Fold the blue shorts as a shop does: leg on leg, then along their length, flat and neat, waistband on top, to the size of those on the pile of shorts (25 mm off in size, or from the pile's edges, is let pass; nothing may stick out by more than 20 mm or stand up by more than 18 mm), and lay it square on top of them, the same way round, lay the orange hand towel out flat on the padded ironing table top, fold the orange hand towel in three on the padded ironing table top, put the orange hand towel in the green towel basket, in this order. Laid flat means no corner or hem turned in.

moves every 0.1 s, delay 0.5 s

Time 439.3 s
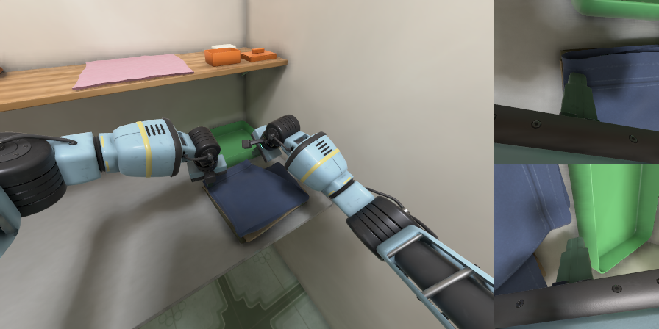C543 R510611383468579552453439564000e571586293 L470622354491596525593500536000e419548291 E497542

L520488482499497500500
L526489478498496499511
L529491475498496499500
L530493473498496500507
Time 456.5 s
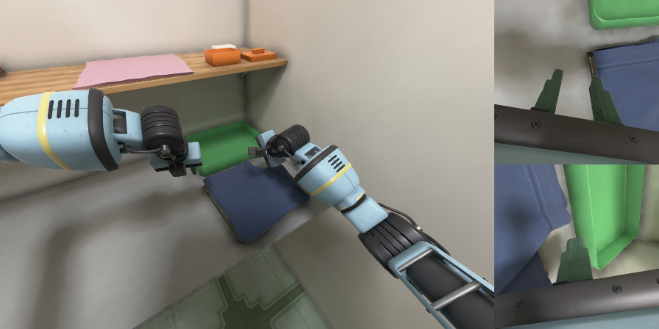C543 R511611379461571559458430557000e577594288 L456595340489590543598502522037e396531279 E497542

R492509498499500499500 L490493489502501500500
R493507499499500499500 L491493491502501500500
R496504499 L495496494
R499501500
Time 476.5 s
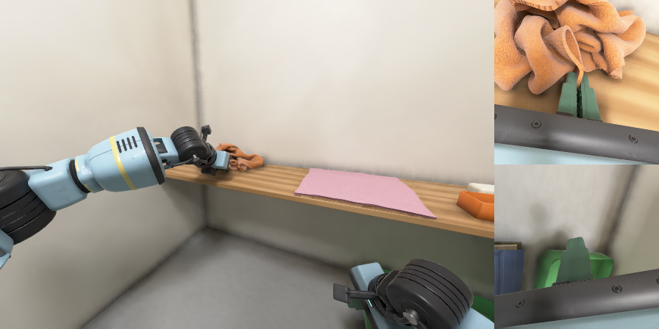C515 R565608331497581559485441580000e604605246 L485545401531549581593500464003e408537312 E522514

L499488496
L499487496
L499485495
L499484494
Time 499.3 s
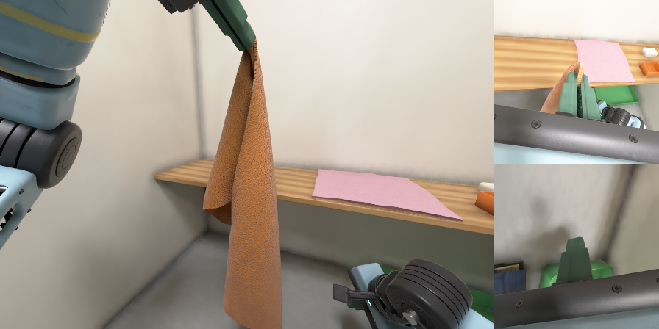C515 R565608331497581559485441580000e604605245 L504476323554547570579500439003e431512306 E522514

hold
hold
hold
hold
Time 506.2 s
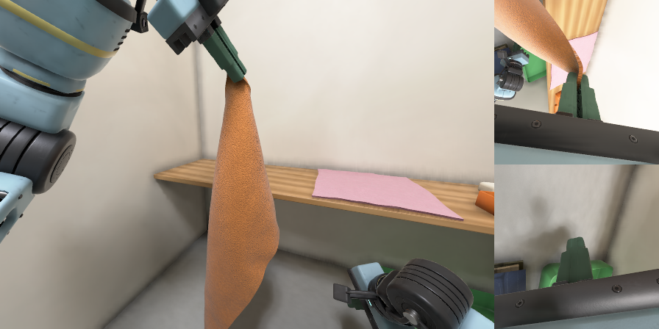C515 R565608331497581559485441580000e604605245 L501486331556567549529428563003e428514307 E522514

hold
hold
hold
hold
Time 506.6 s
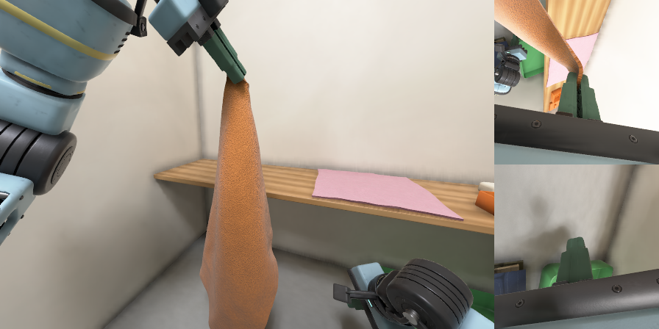C515 R565608331497581559485441580000e604605245 L501486331556566549526429566003e428514307 E522514

hold
hold
hold
hold
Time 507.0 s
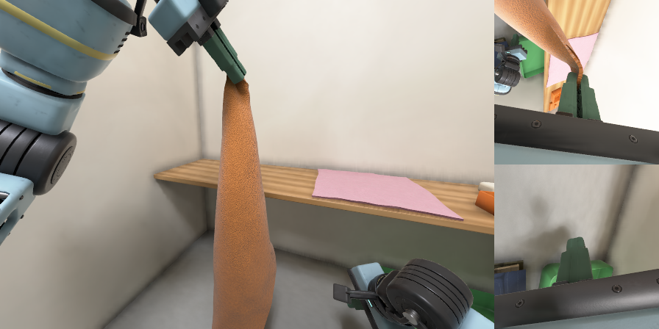C515 R565608331497581559485441580000e604605245 L501486331556566549526429566003e428514307 E522514

hold
hold
hold
hold
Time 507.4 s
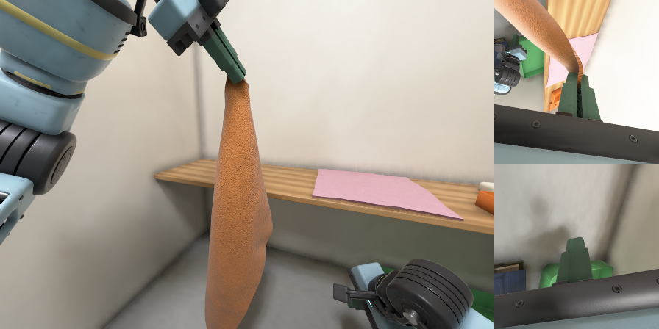C515 R565608331497581559485441580000e604605245 L501486331556566549526429566003e428514307 E522514

hold
hold
hold
hold
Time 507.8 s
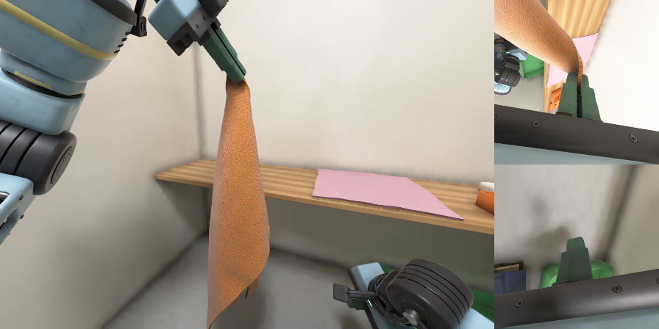C515 R565608331497581559485441580000e604605245 L501486331556566549526429566003e428514307 E522514

hold
hold
hold
hold
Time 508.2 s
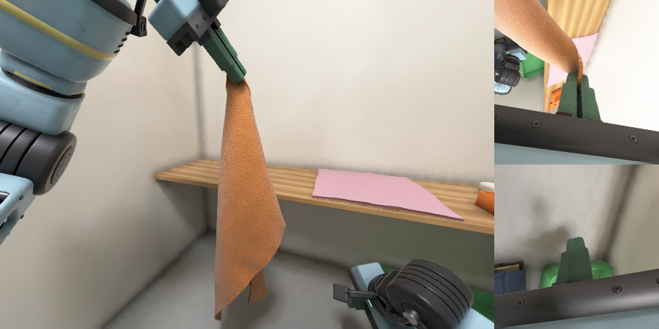C515 R565608331497581559485441580000e604605245 L501486331556566549526429566003e428514307 E522514

hold
hold
hold
hold
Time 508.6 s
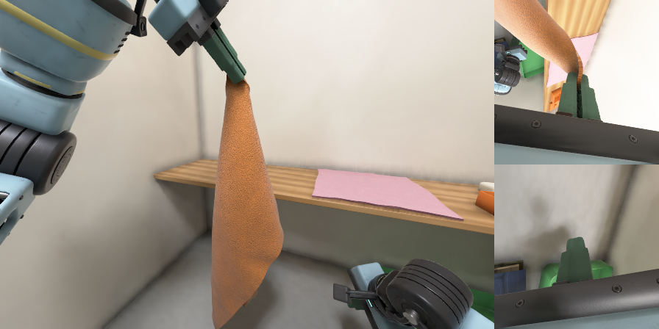C515 R565608331497581559485441580000e604605245 L501486331556566549526429566003e428514307 E522514

hold
hold
hold
hold
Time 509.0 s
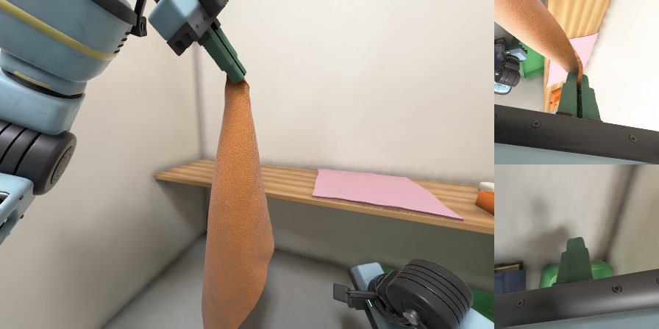C515 R565608331497581559485441580000e604605245 L501486331556566549526429566003e428514307 E522514

hold
hold
hold
hold
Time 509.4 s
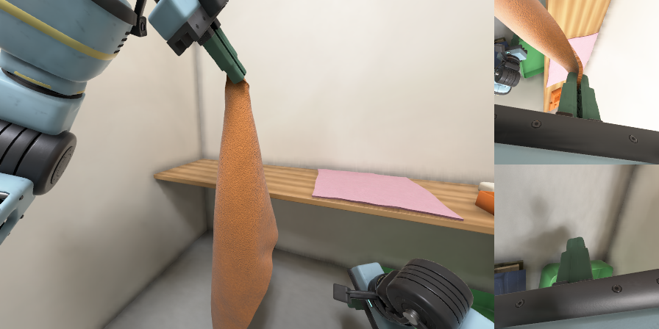C515 R565608331497581559485441580000e604605245 L501486331556566549526429566003e428514307 E522514

hold
hold
hold
hold
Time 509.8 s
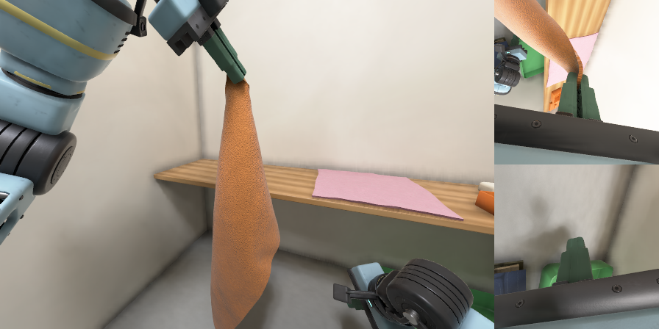C515 R565608331497581559485441580000e604605245 L501486331556566549526429566003e428514307 E522514

hold
hold
hold
hold
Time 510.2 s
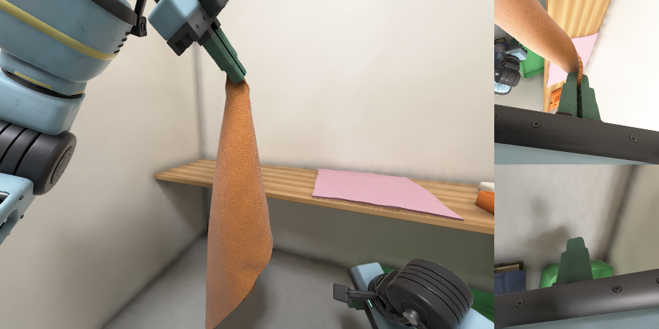C515 R565608331497581559485441580000e604605245 L501486331556566549526429566003e428514307 E522514

hold
hold
hold
hold
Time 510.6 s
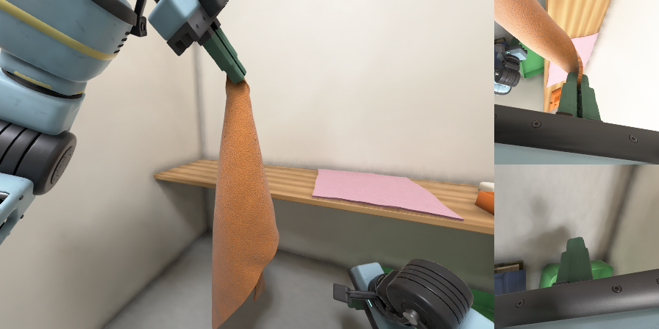C515 R565608331497581559485441580000e604605245 L501486331556566549526429566003e428514307 E522514

hold
hold
hold
hold
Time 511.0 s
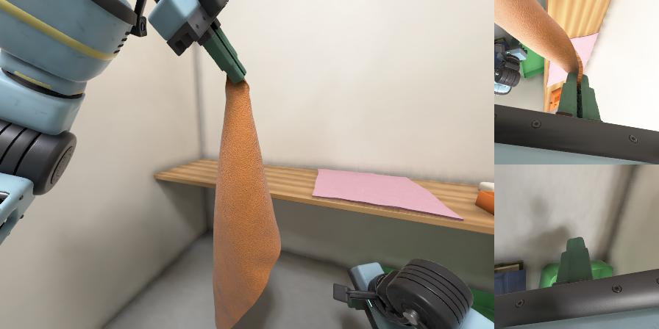C515 R565608331497581559485441580000e604605245 L501486331556566549526429566003e428514307 E522514

E499505
E497524
E494548
E492562
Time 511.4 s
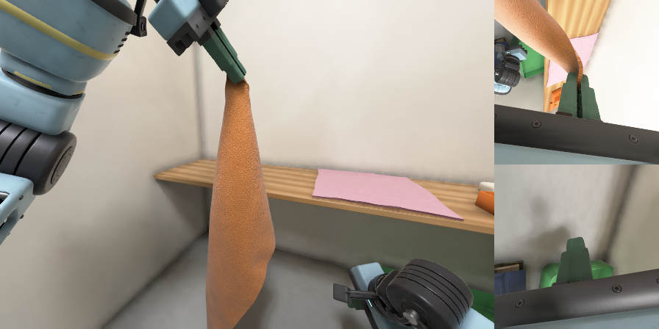C515 R565608331497581559485441580000e604605245 L501486331556566549526429566003e428514307 E522514

E493556
hold
hold
hold
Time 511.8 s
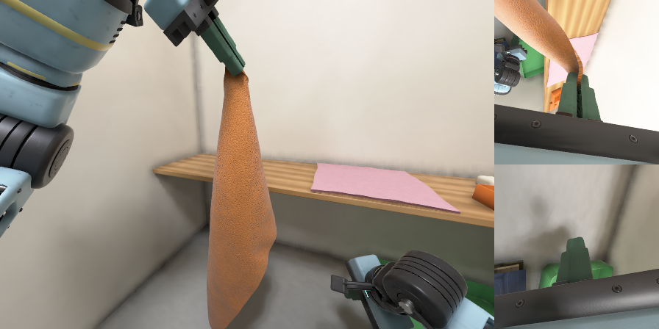C519 R564606331496581559484441579000e604603246 L500484331556566550525429566003e427512306 E521519

hold
hold
hold
hold
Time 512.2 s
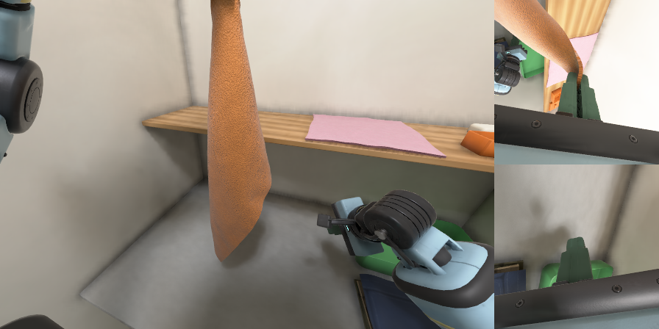C530 R561601333495581559482441579000e603598249 L497479331554566551523429567003e425508303 E520530

hold
hold
hold
hold
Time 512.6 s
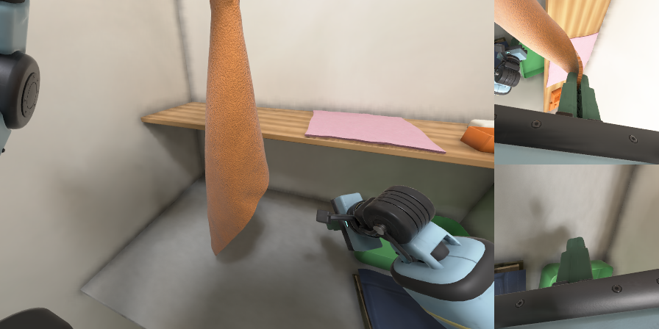C531 R561601333495581559482441579000e603598249 L497479331554566551523429567003e425508303 E520530

hold
hold
hold
hold
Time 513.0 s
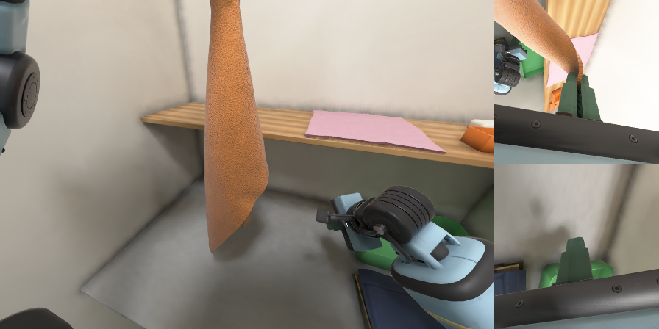C531 R561601333495581559482441579000e603598249 L497479331554566551523429567003e425508303 E520530

hold
hold
hold
hold
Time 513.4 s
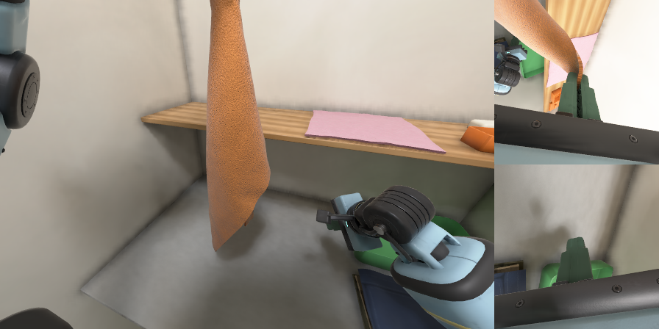C531 R561601333495581559482441579000e603598249 L497479331554566551523429567003e425508303 E520530

hold
hold
hold
hold
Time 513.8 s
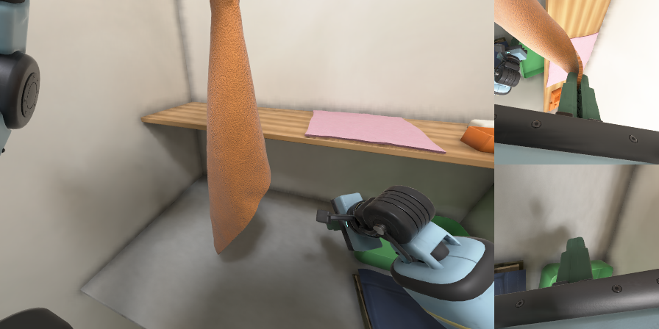C531 R561601333495581559482441579000e603598249 L497479331554566551523429567003e425508303 E520530

hold
hold
hold
hold
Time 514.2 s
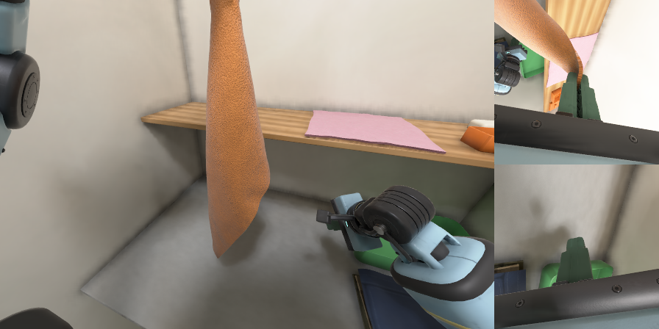C531 R561601333495581559482441579000e603598249 L497479331554566551523429567003e425508303 E520530

hold
hold
hold
hold
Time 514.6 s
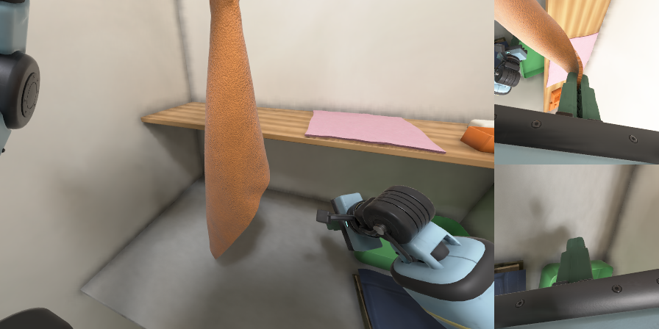C531 R561601333495581559482441579000e603598249 L497479331554566551523429567003e425508303 E520530

hold
hold
hold
hold
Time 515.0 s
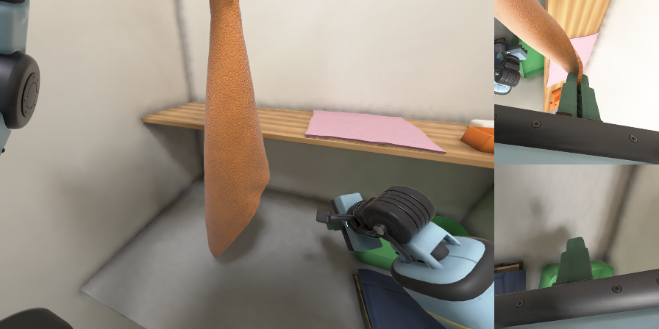C531 R561601333495581559482441579000e603598249 L497479331554566551523429567003e425508303 E520530

hold
hold
hold
hold
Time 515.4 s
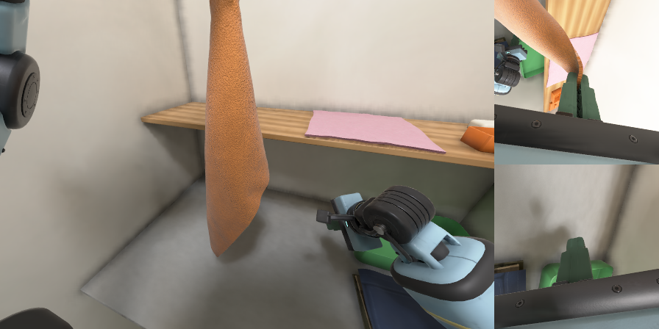C531 R561601333495581559482441579000e603598249 L497479331554566551523429567003e425508303 E520530

hold
hold
hold
B498500500
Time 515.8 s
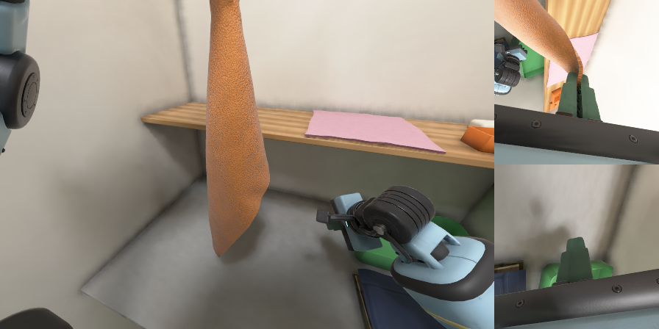C531 R561601333495581559482441579000e603598249 L497479331554566551523429567003e425508303 E520530

B489500500
B475500501
B461499501
B452499501
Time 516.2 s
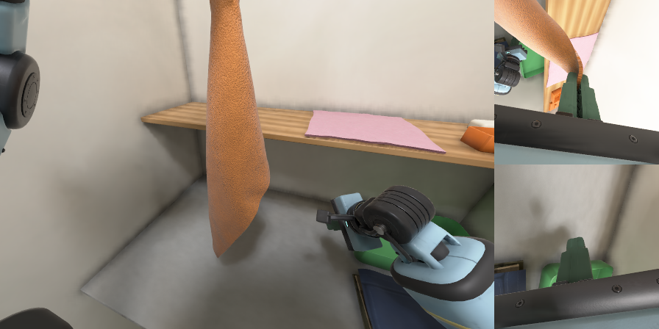C531 R561601333495581559482441579000e603598249 L497479331554566551523429567003e425508303 E520530

B452499501
B460500501
B475500500
hold
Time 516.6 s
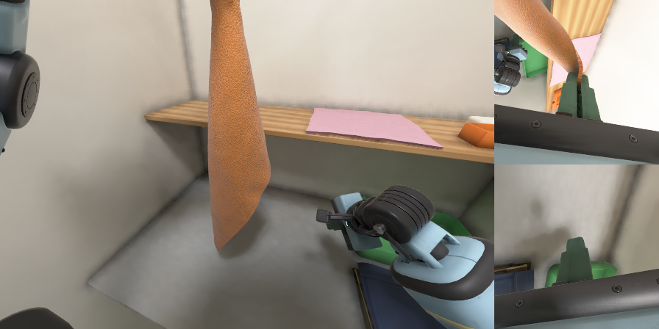C531 R561601332495581558482442579000e603598248 L497480331554567551523430567003e424507302 E520530

L502502506
hold
hold
hold
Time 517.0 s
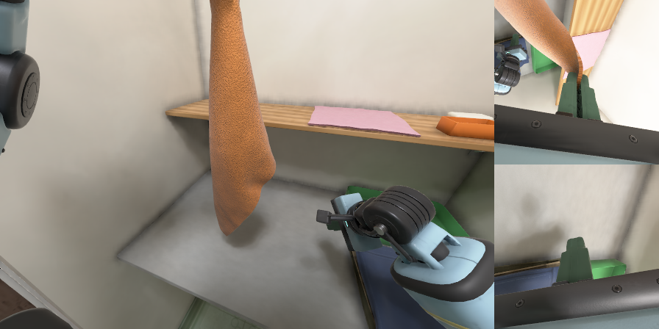C530 R561601333495581559482441579000e604598250 L497479331554566552523429566003e425508305 E520530

hold
hold
hold
hold
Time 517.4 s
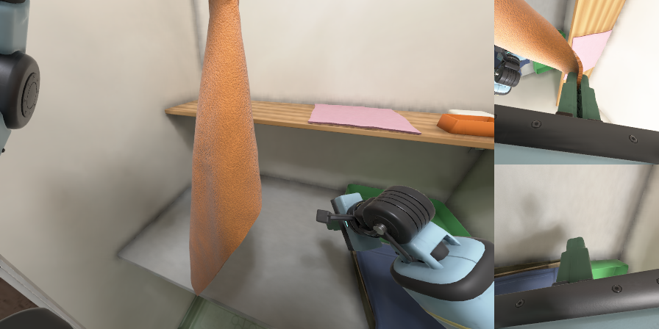C531 R561601333495581559482442579000e603598249 L497479331554567551523430567003e424508303 E520530

hold
hold
hold
hold
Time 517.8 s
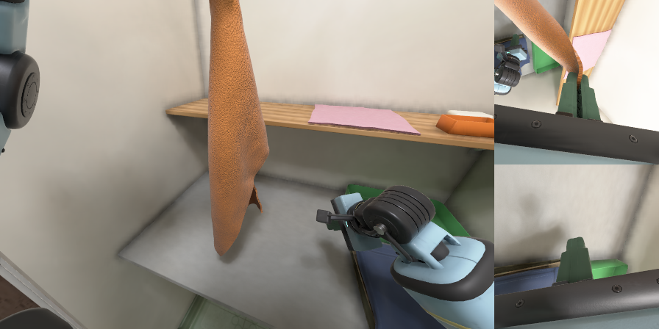C531 R561601333495581559482441579000e603598249 L497479331554567551523429567003e425508303 E520530

hold
hold
hold
hold
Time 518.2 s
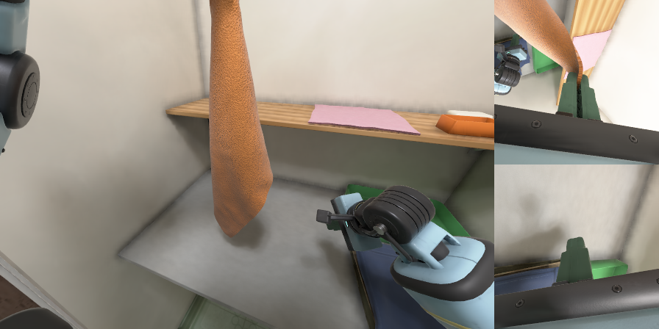C531 R561601333495581559482441579000e603598249 L497479331554566551523429567003e425508303 E520530

hold
hold
hold
hold
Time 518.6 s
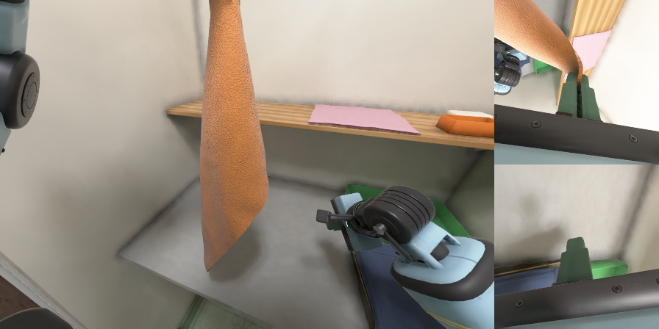C531 R561601333495581559482441579000e603598249 L497479331554566551523429567003e425508303 E520530

hold
hold
hold
hold
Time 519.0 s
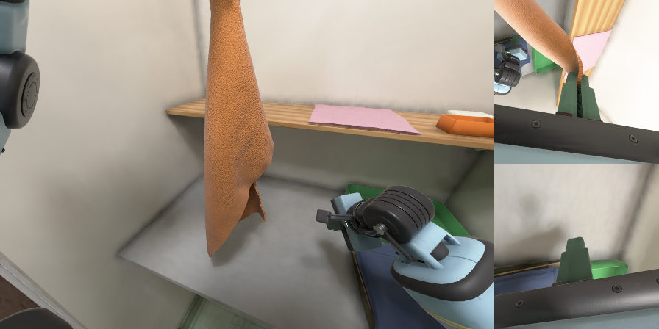C531 R561601333495581559482441579000e603598249 L497479331554566551523429567003e425508303 E520530

hold
hold
hold
hold
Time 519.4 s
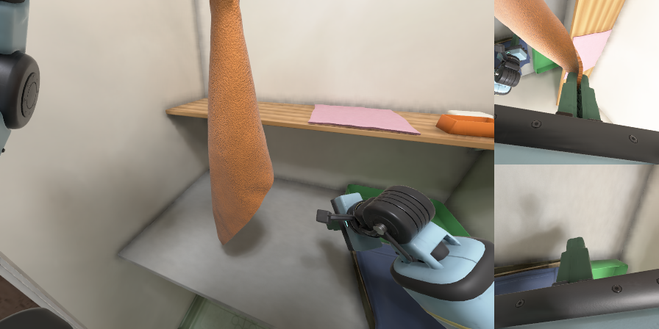C531 R561601333495581559482441579000e603598249 L497479331554566551523429567003e425508303 E520530

hold
hold
hold
hold
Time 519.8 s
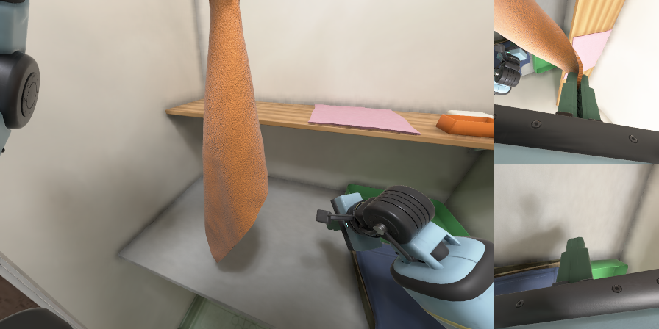C531 R561601333495581559482441579000e603598249 L497479331554566551523429567003e425508303 E520530

hold
hold
hold
hold
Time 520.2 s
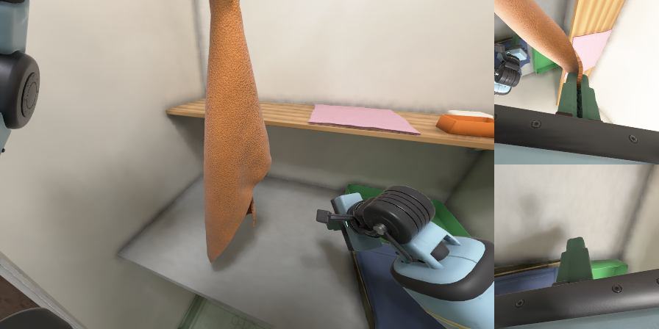C531 R561601333495581559482441579000e603598249 L497479331554566551523429567003e425508303 E520530

hold
hold
hold
hold
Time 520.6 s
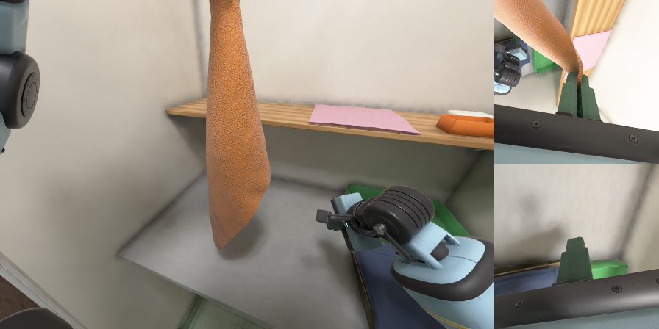C531 R561601333495581559482441579000e603598249 L497479331554566551523429567003e425508303 E520530

hold
hold
hold
hold
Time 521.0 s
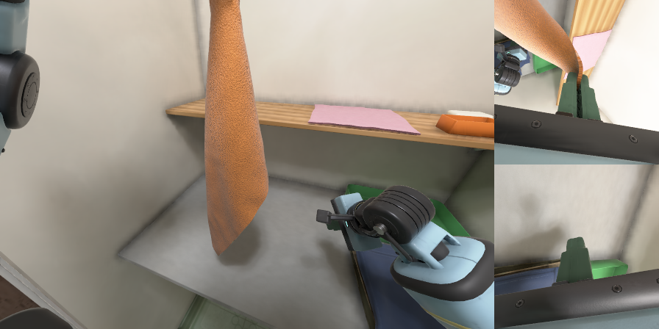C531 R561601333495581559482441579000e603598249 L497479331554566551523429567003e425508303 E520530

hold
hold
hold
hold
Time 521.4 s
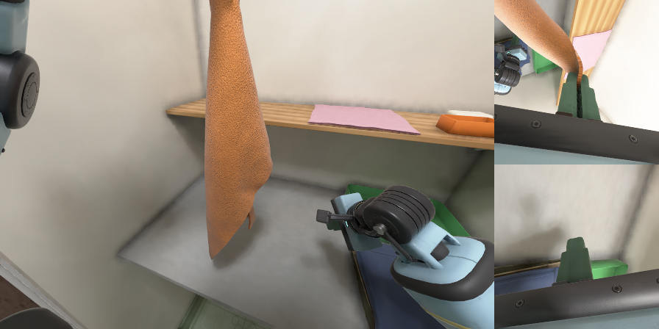C531 R561601333495581559482441579000e603598249 L497479331554566551523429567003e425508303 E520530

R499498500499500503500 L500500500500501500500
R498496499499499505500 L500500500500502501500
R498495499499499506500 L500500501500502501500
R498495499499499507510 L500500500500502501500
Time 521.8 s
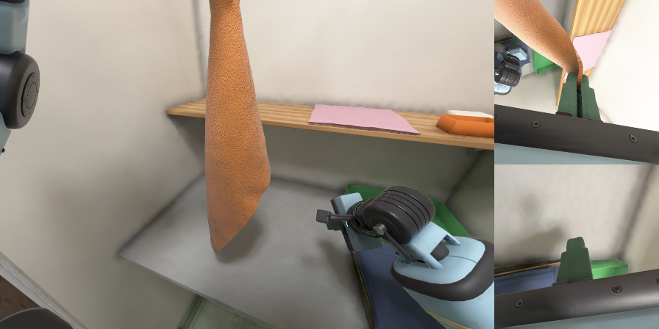C531 R561601333495581559482441579000e603598249 L497479331554566551523429567003e425508303 E520530

R497494499499499508506 L500500500499502501500
R497494499498499508507 L500501500499503501500
R497494499498499509500 L500501500500503501500
R497493499498499509500 L500500501500503501500
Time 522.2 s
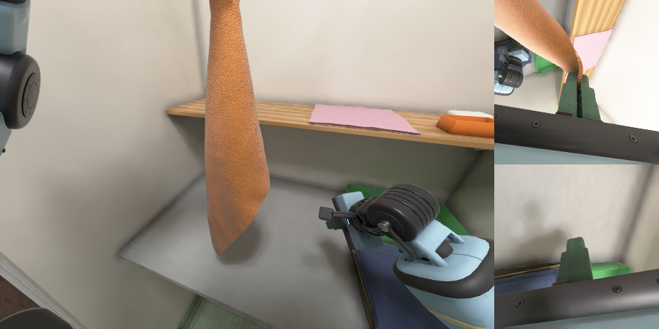C531 R560599332489581558485441580000e603598249 L497479331555567550526430566003e425508303 E520530

R497493499498499509500 L500500501500503501500
R497492499498499510504 L500501500500503501500
R497492499498499511500 L500501501499503501500
R496492499498499511503 L500500501499504501500
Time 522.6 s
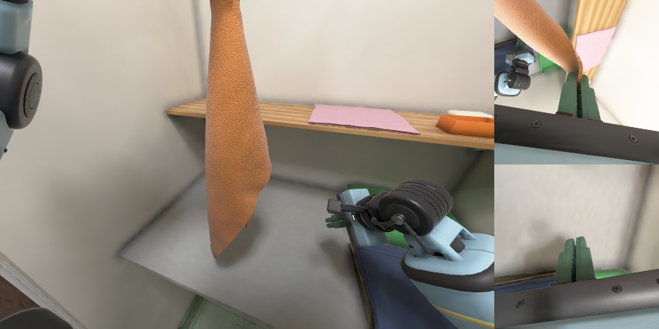C531 R559597332478580555491442581004e603598249 L497480331556568547529430566003e425508304 E520530

R496492499498499511500 L500500500500504501500
R496491498497499511500 L500500500500504502500
R496490498497498512500e494504501 L500500501500504502500
R496489499498498512500 L500501501500504501500
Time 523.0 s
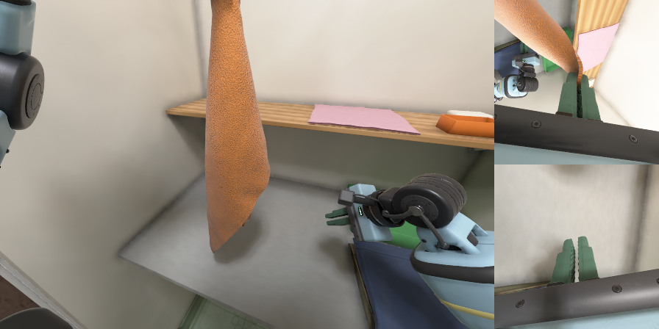C531 R558593332465578552498444583007e602599249 L497480332557569544533431564003e426508304 E520530

R496490499498499512500 L500501500499504501500
R496490498497499512504 L500500500499504502500
R497489498497499513500 L500500500500504502500
R497489498498499513500 L500501501500504502500
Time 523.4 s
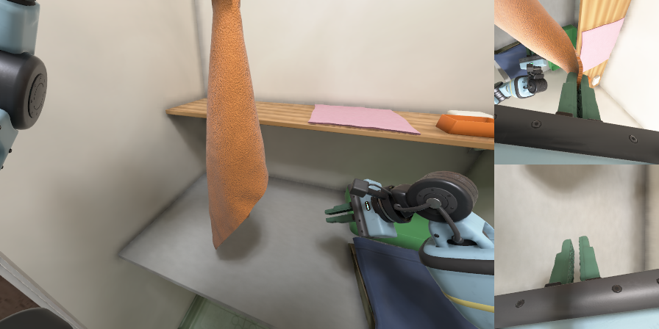C531 R556589331451572549506448585009e601600249 L497480332558571541539432562003e426508304 E520530

R496489498498498513500 L500501501500505502500
R496488499497498513504 L500501500500505502500
R496488499497499513500 L500500500500504501500
R497489498498499513500 L500500501499504501500e499497498
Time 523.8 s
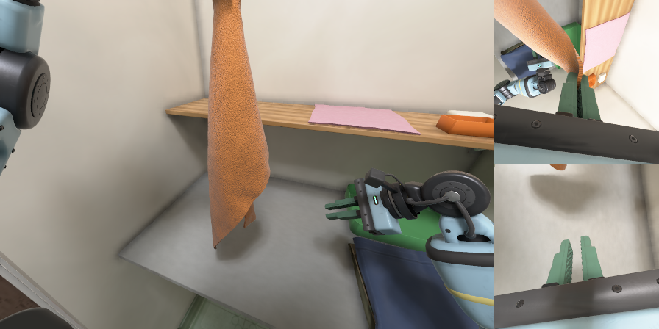C531 R554585330437564545514453587013e599601249 L497480332559572537544434560003e427508304 E520530

R497489498498498512500 L500501501499505502500
R497488499497498512503 L500500500500505502500
R497488499497499513500 L500501501500504501500
R497489499498499513500e490506502 L500500501500504501500
